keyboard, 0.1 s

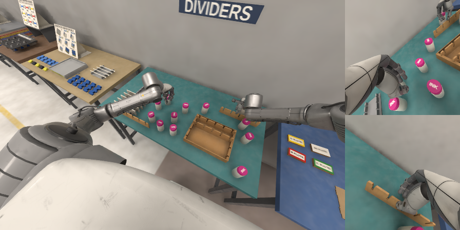R 470 652 520, 0 100 0, 52 0 85, 21, tips 15 32 134, 26 69 136, 7 69 136, -11 44 71. L -28 562 540, 0 100 0, -61 0 -79, 16, tips 16 -34 134, 26 -67 135, 7 -66 135, -11 -43 71. Base. Camera 734, 0 81 59, 100 0 0

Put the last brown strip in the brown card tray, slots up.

R> f8 L> x1
